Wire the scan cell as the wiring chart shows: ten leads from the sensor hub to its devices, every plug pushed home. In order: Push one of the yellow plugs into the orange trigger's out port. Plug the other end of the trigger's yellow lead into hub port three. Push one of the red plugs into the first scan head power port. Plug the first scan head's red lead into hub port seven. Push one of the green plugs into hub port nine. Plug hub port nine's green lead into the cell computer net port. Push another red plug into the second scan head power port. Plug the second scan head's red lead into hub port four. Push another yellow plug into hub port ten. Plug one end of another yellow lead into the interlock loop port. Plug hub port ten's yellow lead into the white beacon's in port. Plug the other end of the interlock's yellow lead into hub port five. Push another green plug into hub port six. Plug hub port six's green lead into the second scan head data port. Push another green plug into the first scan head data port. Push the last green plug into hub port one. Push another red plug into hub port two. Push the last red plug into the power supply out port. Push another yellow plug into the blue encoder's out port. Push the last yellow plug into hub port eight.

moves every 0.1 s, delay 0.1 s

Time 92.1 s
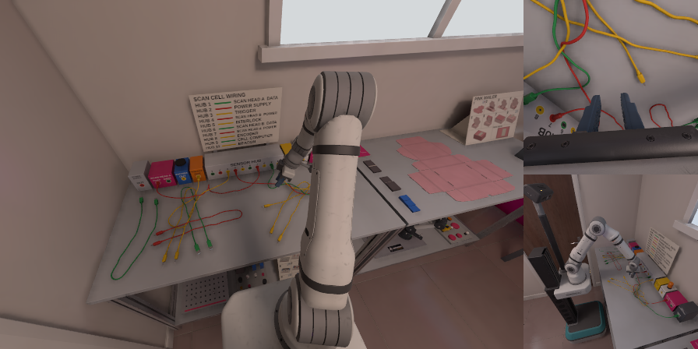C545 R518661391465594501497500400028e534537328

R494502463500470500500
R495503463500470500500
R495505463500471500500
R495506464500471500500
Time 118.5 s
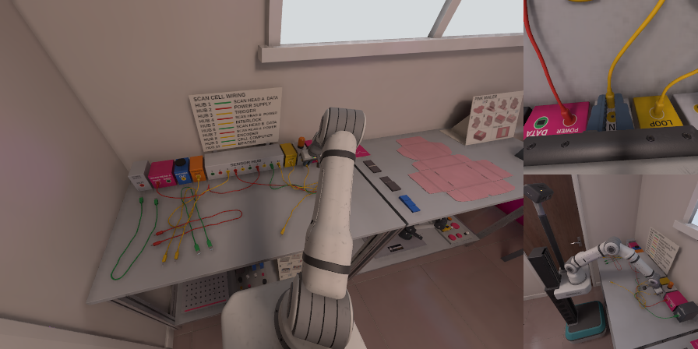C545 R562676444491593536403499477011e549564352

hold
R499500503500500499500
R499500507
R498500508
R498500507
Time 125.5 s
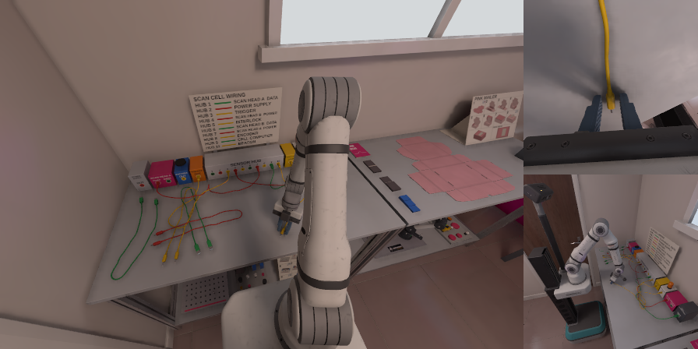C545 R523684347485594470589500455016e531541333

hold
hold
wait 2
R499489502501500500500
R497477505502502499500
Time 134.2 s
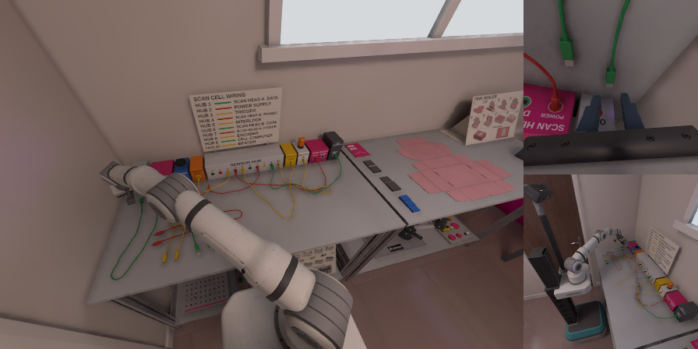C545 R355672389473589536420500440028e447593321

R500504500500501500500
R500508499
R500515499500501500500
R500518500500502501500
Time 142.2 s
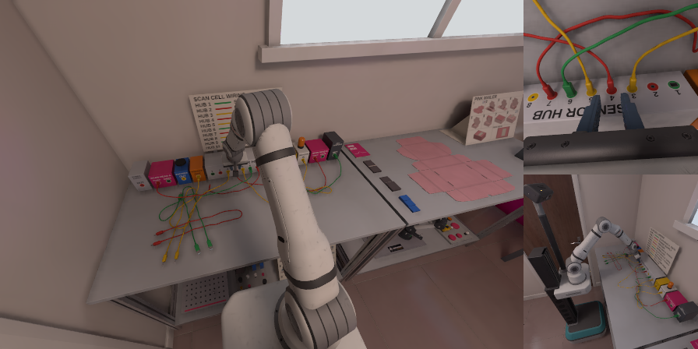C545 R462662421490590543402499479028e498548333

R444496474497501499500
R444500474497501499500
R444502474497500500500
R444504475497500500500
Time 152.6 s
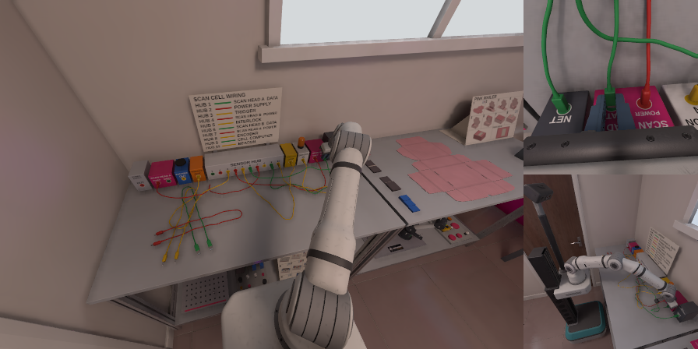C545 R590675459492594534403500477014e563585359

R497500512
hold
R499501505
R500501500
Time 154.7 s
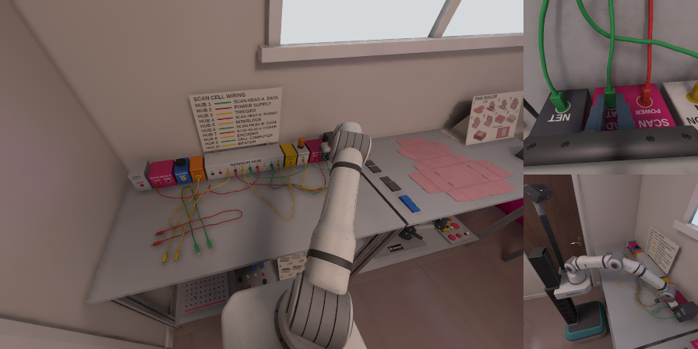C545 R590675459492593536403500477014e563584358

hold
hold
hold
R499497498
R495489494
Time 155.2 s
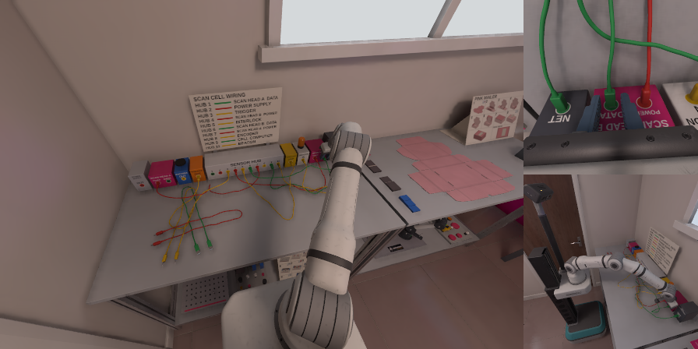C545 R590675458492593535403500477028e563584357

R488481486500497500500
R476479476500488500500
R467481468500480500500
R463486465500475500500
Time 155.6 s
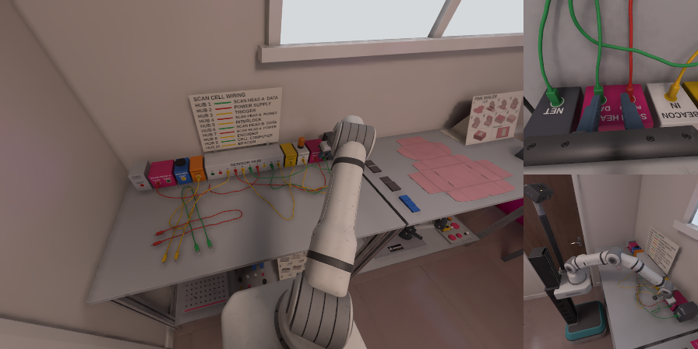C545 R583668451488593534406501466028e560569352

R461490464499472500500
R460492464499471500500
R459493464499471500500
R459495463499470500500
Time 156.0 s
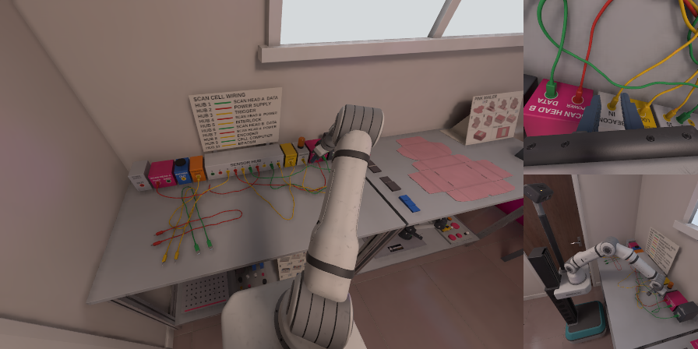C545 R566663435476593527427501431028e554557345

R459496463499470500500
R458497463499470500500
R458498463499470501500
R458499463499470500500
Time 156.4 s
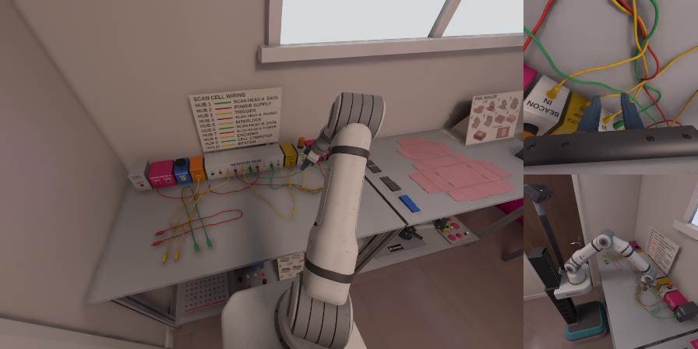C545 R548662419468594513464501407028e547549340

R459499463499471500500
R459499464500471500500
R459500464500471500500
R459500464499471500500
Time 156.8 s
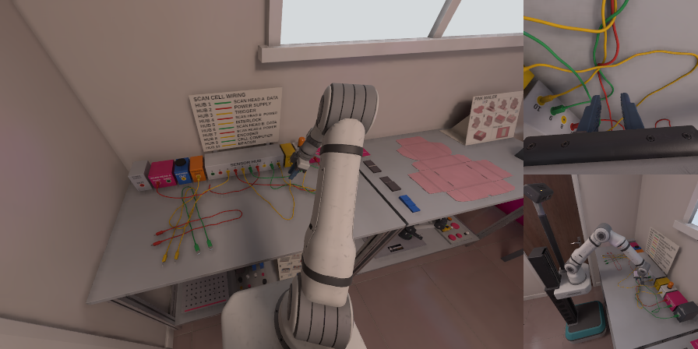C545 R530661404465594498507501400028e538544336

R459501464499471500500
R459501464499471500500
R459501464499471500500
R459502464500471500500
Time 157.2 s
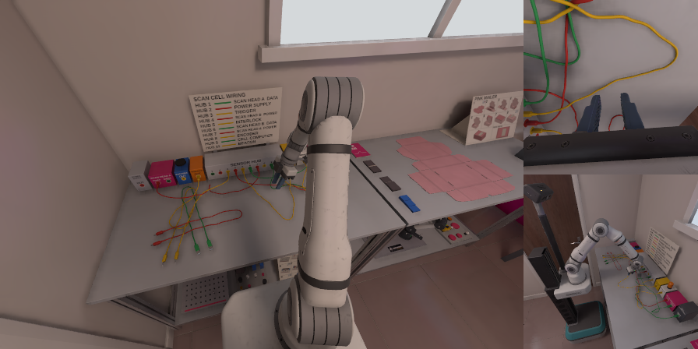C545 R512662388470594483549500413028e528540332

R460503464500471500500
R460502465500471500500
R460502465499471500500
R461503465499471500500
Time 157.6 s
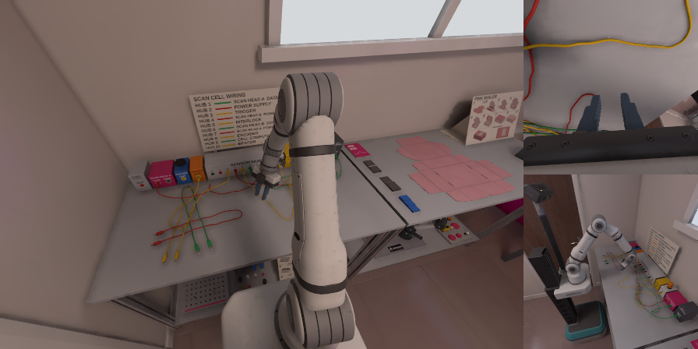C545 R495663373481594472582500443028e516538328

R461504465500472500500
R461504465500472501500
R461504466500471501500
R461505467500471500500
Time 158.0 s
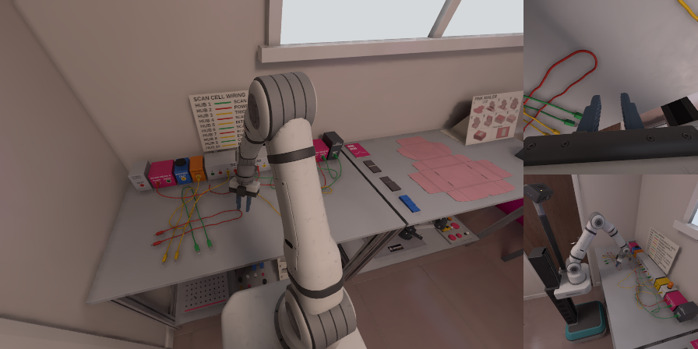C545 R478665357495594466598499483028e504538322

R462506467500471500500
R462507467499472500500
R464508468499472500500
R466509471500473500500
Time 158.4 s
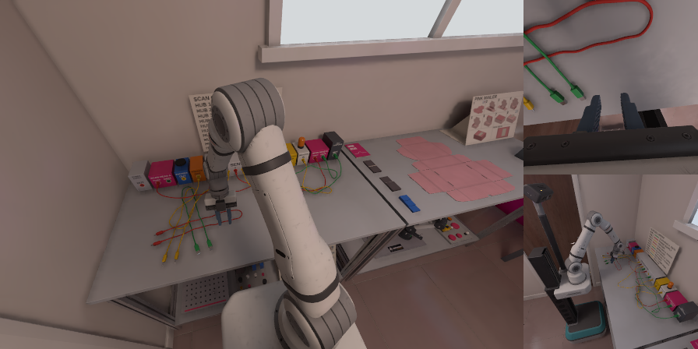C545 R461668343510594467597499526028e489540316

R471510475500478501500
R480510482500488501500
R489509490
R495505496
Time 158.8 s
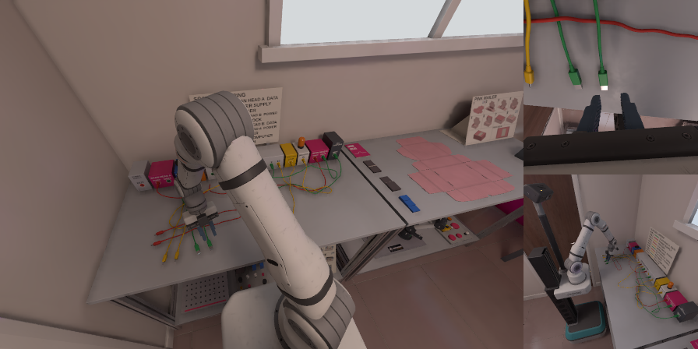C545 R450672334518594471586499551028e481543313

hold
hold
hold
R500503501499501500500
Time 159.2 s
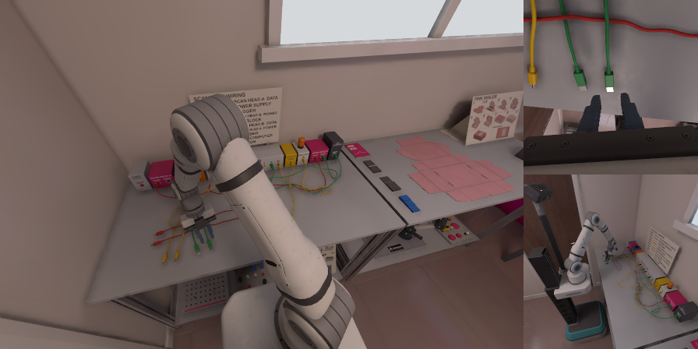C545 R449673333518594471586499550028e481543313

R499507501499503500500
R499513501500503501500
R499517501500502501500
R500518500
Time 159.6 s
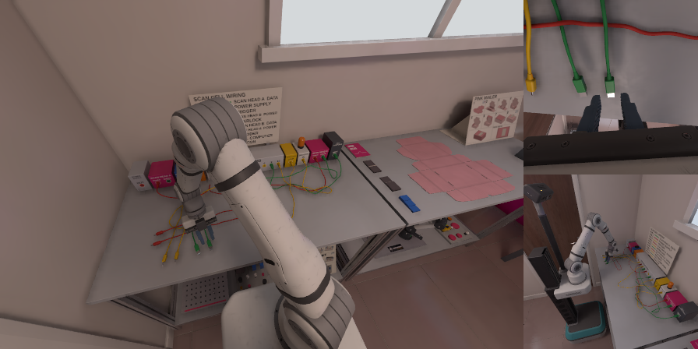C545 R449678333516594470588500547028e478546316

R500517501
R500513500
R500508500
hold
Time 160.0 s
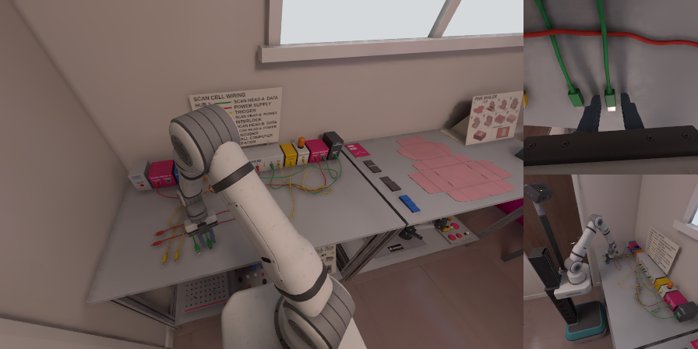C545 R449684333516594469588500547028e476549318

hold
R500500500500500500472
hold
hold
hold
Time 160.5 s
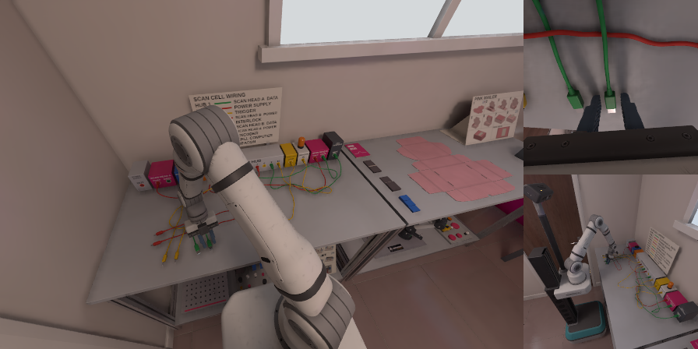C545 R449684333516594469588500547016e476550318

hold
hold
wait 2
R499489502
R496478504500502500500
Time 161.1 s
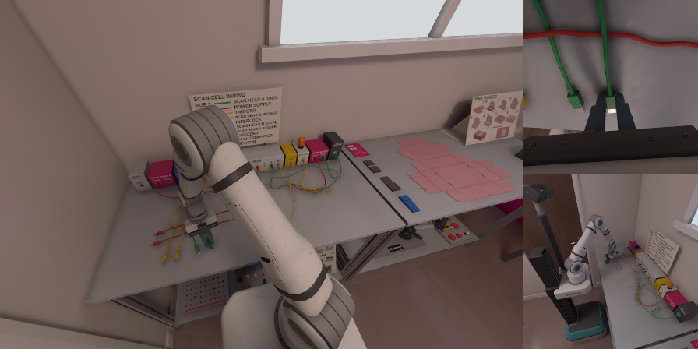C545 R449684333516594469588500547014e477549318

R491473509500511500500
R485475514500520500500
R483480517500526500500
R483484517500529500500
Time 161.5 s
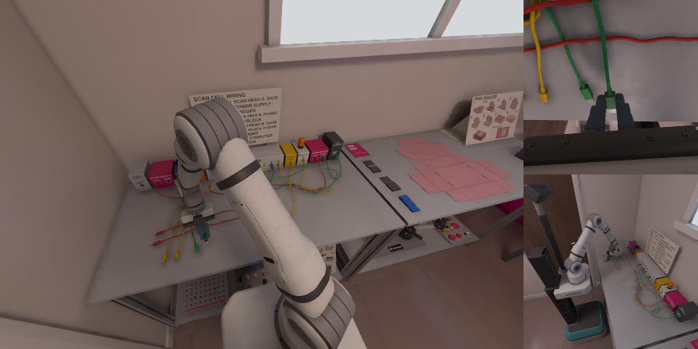C545 R444673338509594467596500528014e481545317

R484488517499530500500
R483491517499530500500
R483493517500531500500
R483493517500531500500
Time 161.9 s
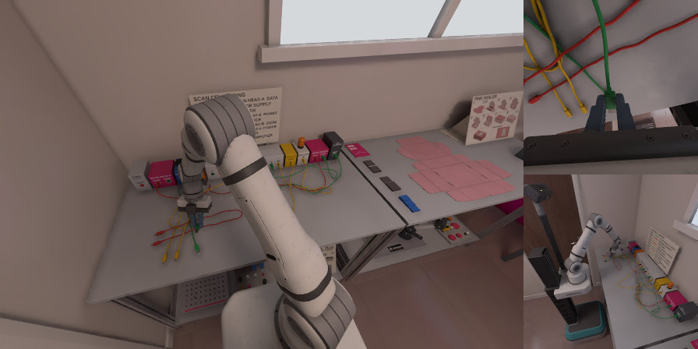C545 R436668347492594466597500477014e484545319

R483493517500530500500
R483495517500530500500
R483496517500530500500
R483496517500530500500
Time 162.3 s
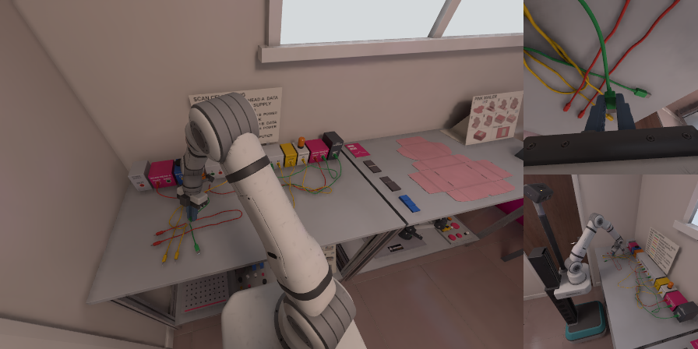C545 R430666353480594472580499440014e485545320

R483497517500530500500
R483498517500530500500
R482498518500530501500
R483498518501530501500
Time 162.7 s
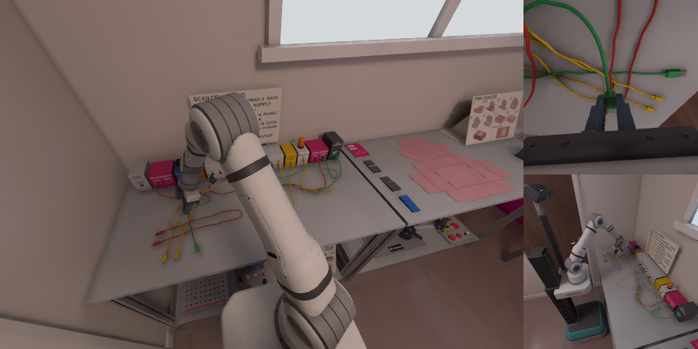C545 R422665361469594483546499411014e484545320

R483499517501529500500
R483499517500529500500
R483500517500528500500
R484500517500527500500
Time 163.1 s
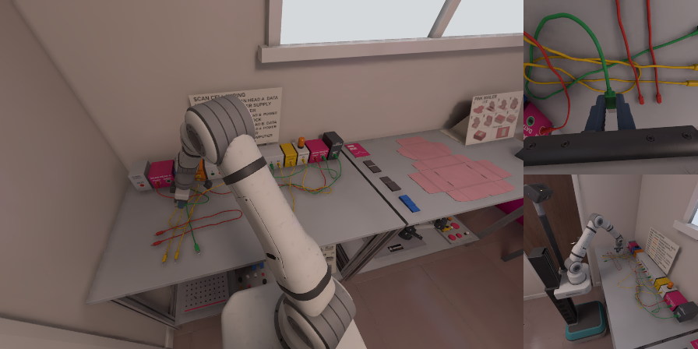C545 R415664369465594498503499400014e482546320

R485500516500526500500
R486501515500525500500
R486501515500524500500
R486501514500523500500
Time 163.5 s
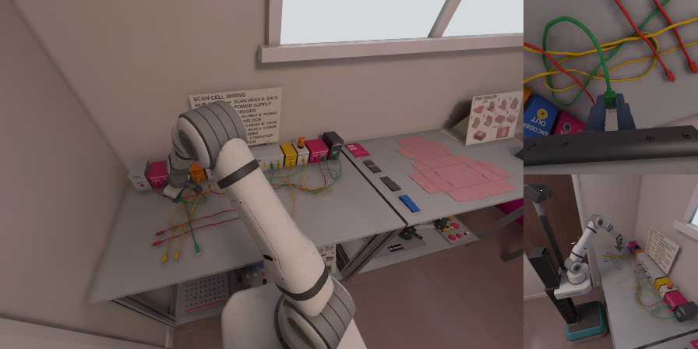C545 R408665376467594511466499406014e477549320

R487502514500522500500
R487502514501522500500
R487502515501522500500
R487502515500523500500
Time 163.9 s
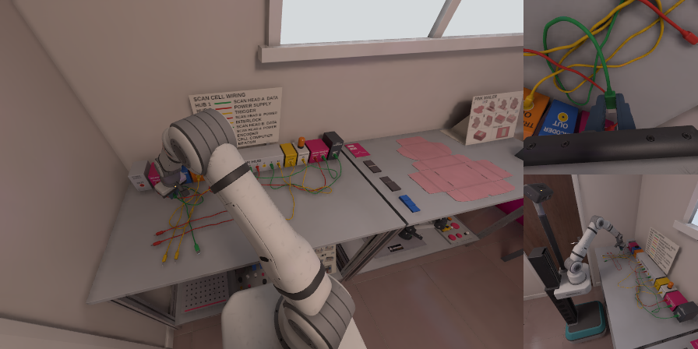C545 R402666382472594522437500422014e472554320

R486503516500524500500
R484505517500525501500
R483506518500526501500
R482508521501526500500
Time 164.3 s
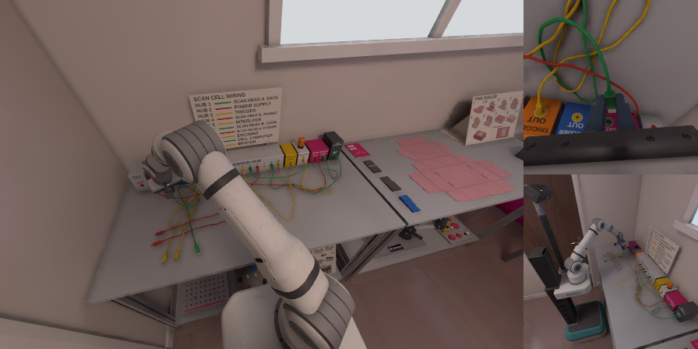C545 R395668389481594530414499450014e465563322

R479512524501522500500
R478516526500516500500
R484516521500508500500
R491514514
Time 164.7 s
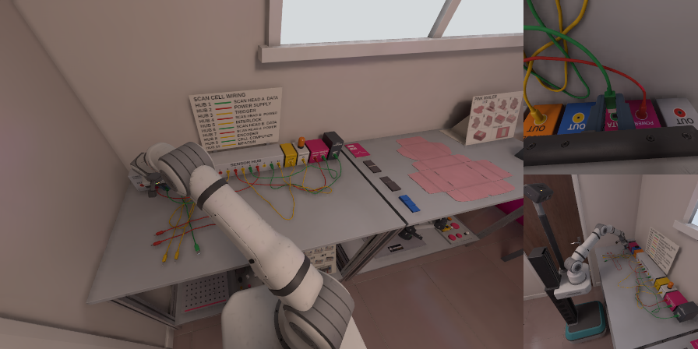C545 R387673399492594534403500476014e457580327

R497507506
hold
hold
hold
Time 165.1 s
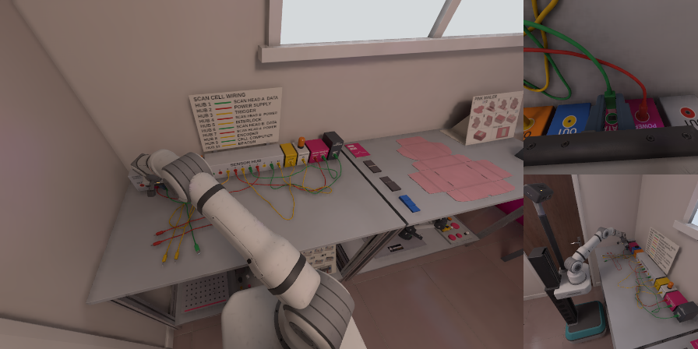C545 R385676402491594534403500477014e456583328

R500500500
R500500502
R499500505
R499499507
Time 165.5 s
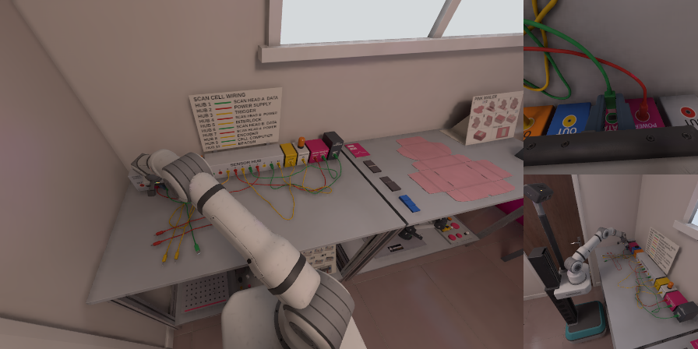C545 R385676403491594534403500477014e456584329

R499499506
R499499506
R498500506
R498500506
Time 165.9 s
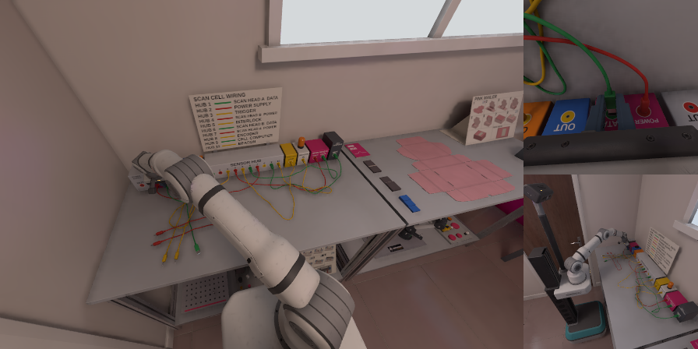C545 R384676406491594534403500477014e456587330

R498500507
R498499508
R498500511
R497501512
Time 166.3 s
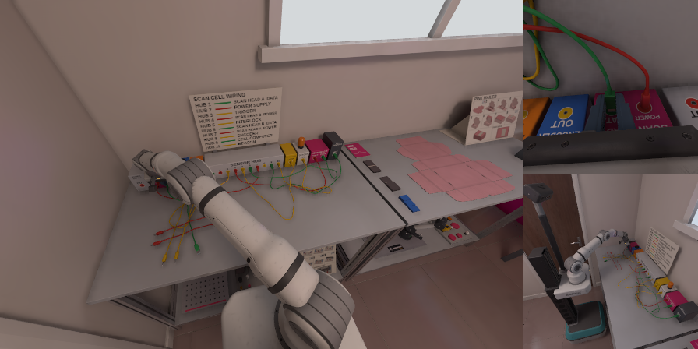C545 R384676409492594533403500477014e456591332

R497501513
R497501513
hold
R498501508
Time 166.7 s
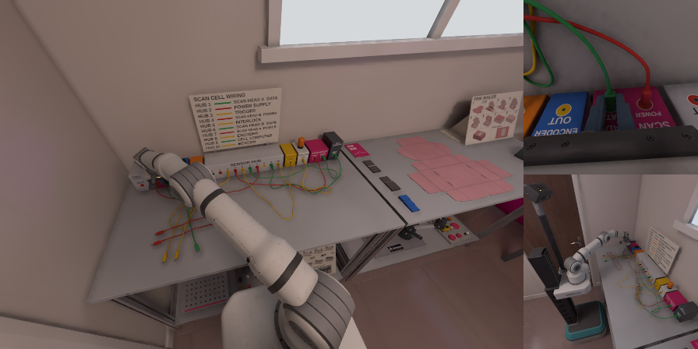C545 R383676410492594532403500477014e455594334

R499501503
R500501500
hold
R500500500
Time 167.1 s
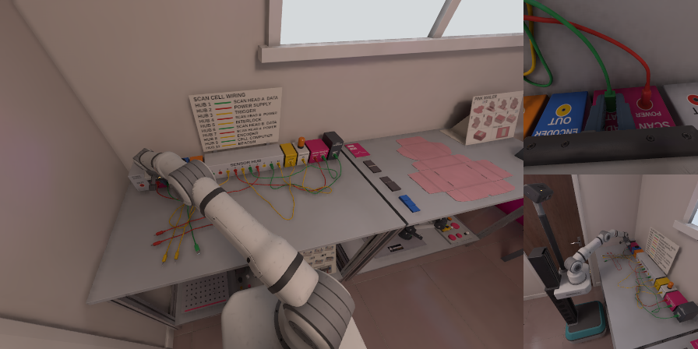C545 R383676409491594534403500477014e456591332

hold
hold
R500500503
R499500505
R498500508
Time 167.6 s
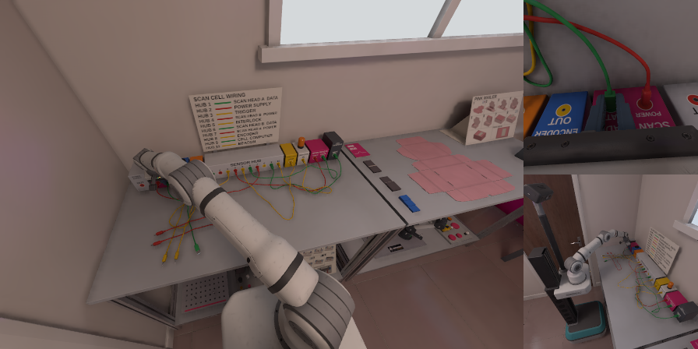C545 R383676410492594533403500477014e456592333

R498500510
hold
R498500509
R499500505
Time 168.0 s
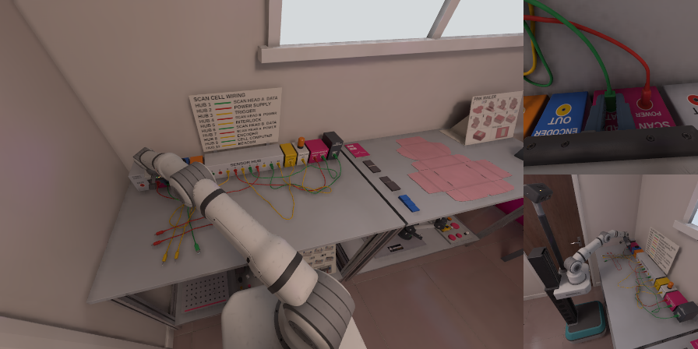C545 R383676410492594532403500477014e455594334

R500500500
R500500499
hold
R500500499
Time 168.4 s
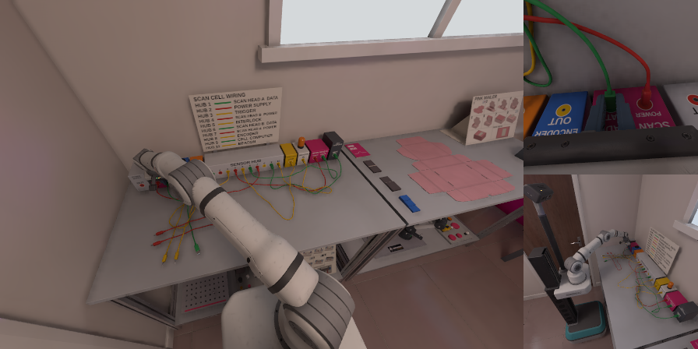C545 R384676409491593534403500477014e456591332

hold
hold
hold
R500500499500500500514
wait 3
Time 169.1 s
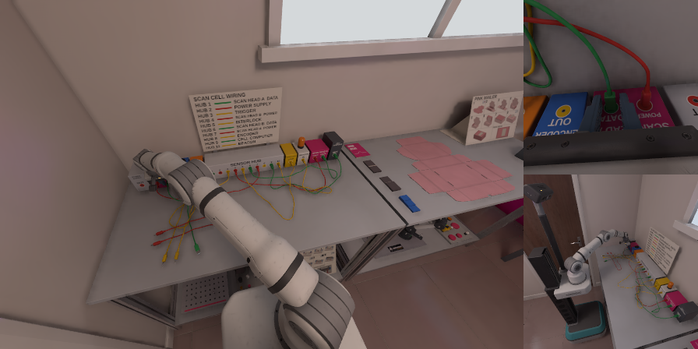C545 R384676409491593534403500477028e456591332

R502494498
R504485494
R507479488500494500500
R512479481500484500500
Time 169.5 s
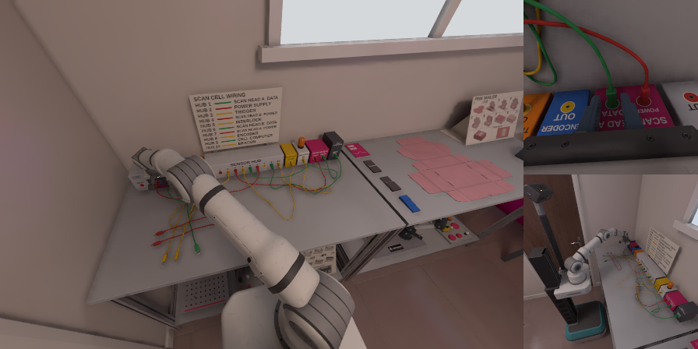C545 R385671406490593534404499473028e458583330

R515482477500477500500
R516486476500473500500
R515491478499473499500
R514493480499474499500
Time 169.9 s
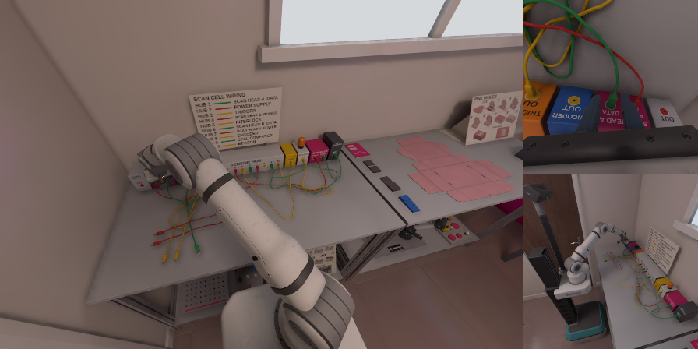C545 R392665397478593528420500440028e466566326

R513494480500474500500
R513495480500475500500
R513496480500475500500
R513497480499475500500
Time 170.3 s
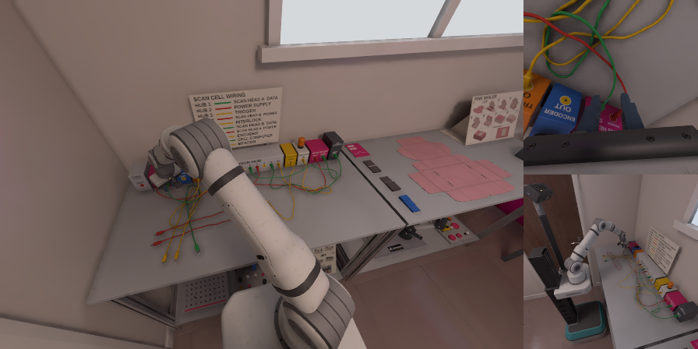C545 R397663388470593519448500415028e472557323

R513497480499475499500
R514498480500474499500
R514499480500473500500
R515499479500473500500
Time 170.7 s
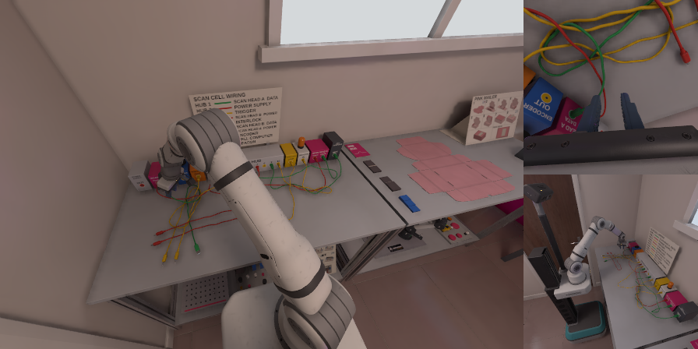C545 R403662379465594506484500401028e477552322

R515499478500472500500
R515499477500471500500
R515500478500471499500
R516501477500470499500
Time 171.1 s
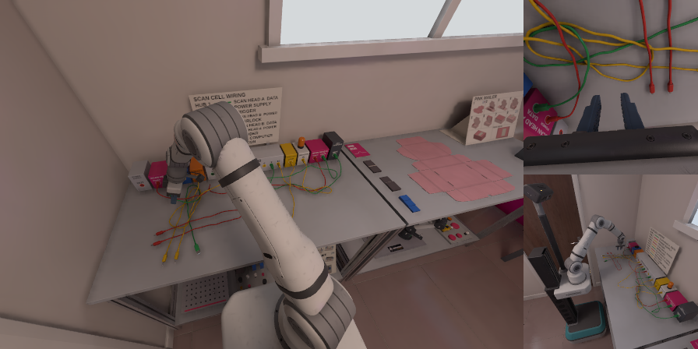C545 R410662370466594491526501403028e480549322

R516501477500470500500
R516501476499470500500
R516501476500469499500
R516502477500469499500
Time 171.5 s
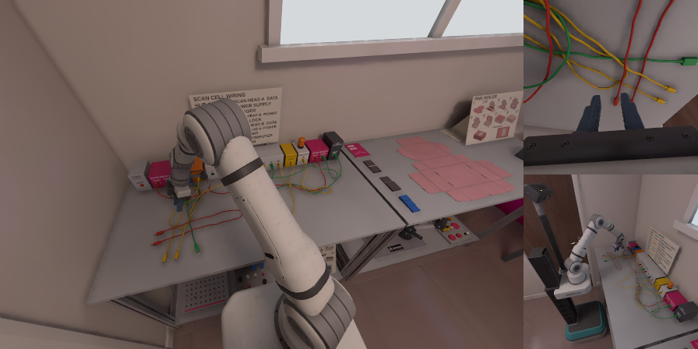C545 R417662359474594477566500425028e481547320

R516503477500470500500
R516503477500470500500
R516503477500469500500
R516504477500469500500
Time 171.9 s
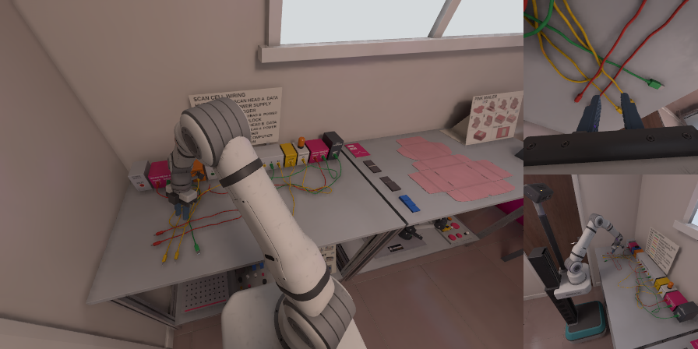C545 R424663349487594469593500463028e481546319

R516505477500470499500
R516505478500470499500
R515505478500470500500
R515506478500469500500
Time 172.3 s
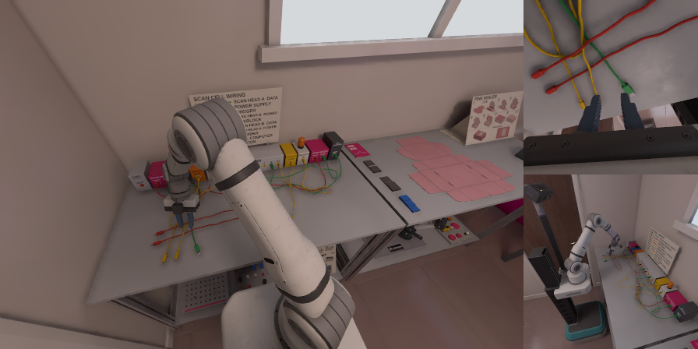C545 R431666340502594466600500508028e479545315

R515507480500470500500
R513508482500472499500
R511510485500478499500
R508511488500488500500
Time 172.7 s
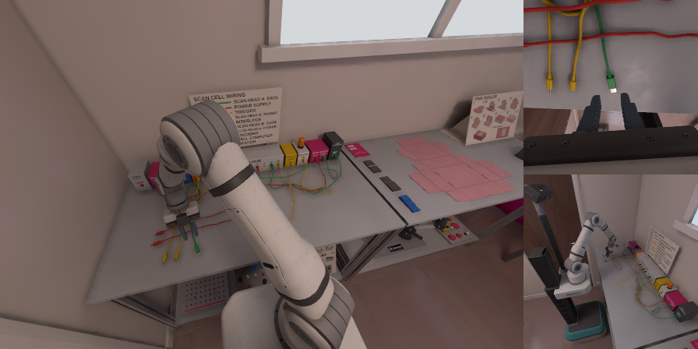C545 R436669332516594470588500547028e476545311

R506509492500496500500
R502504497500499500500
hold
R500500500
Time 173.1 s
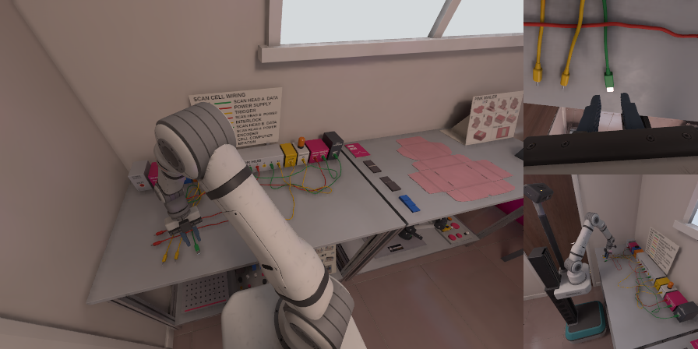C545 R438672330517594471586500551028e475545310

hold
R500502500
R500506499
R500511499
R500516499
